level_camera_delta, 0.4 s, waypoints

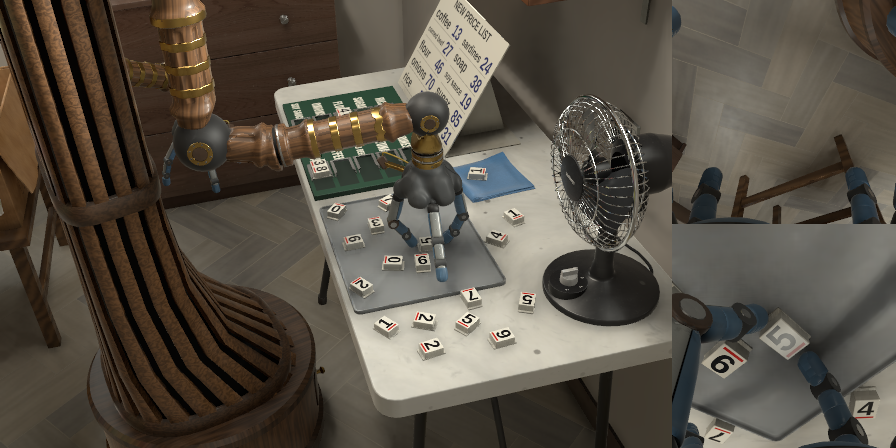R 108 1005 1325, 0 100 0, 100 0 9, 45, tips 0 -32 179, 147 0 157, 0 32 179, -146 0 157. L -477 1207 1982, 0 100 0, 44 0 -90, 195, tips 0 110 179, 110 0 179, 0 -110 179, -110 0 179. Base. Camera 1774, -5 58 81, 100 8 0

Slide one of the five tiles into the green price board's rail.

R499505500500500500500t500500500i500500500m500500500r501500500 B500500500
